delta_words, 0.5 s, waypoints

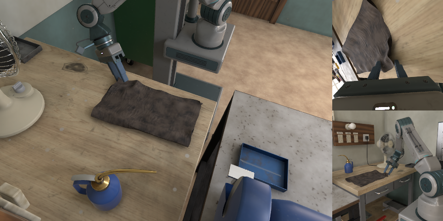R -119 561 566, 41 82 -40, -60 57 56, 39. Camera 590, 6 79 60, 100 -8 0

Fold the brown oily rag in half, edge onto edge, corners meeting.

R right 4 down 8 near 4 close 26
